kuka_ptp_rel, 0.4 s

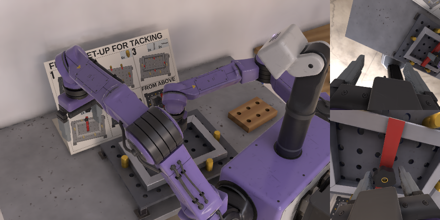R joints 89 29 84 99 57 101 32, 479 -58 111, 0 0 -100, -12 99 0, 62. L joints 161 18 13 85 8 -96 40, 519 275 376, 0 0 -100, 0 -100 0, 94. Torso joints 748. Base. Camera -240 762 1226, 51 -55 -66, -71 -70 3

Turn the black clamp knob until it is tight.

R: PTP_REL {A1 3.80, A2 -0.58, A3 -4.64, A4 -0.02, A5 4.83, A6 -4.46, A7 -44.22}
L: PTP_REL {A1 -0.07, A2 0.07, A3 -0.04, A4 0.37, A5 -0.33, A6 0.55, A7 -0.14}
SET_torso({t1 2.7})
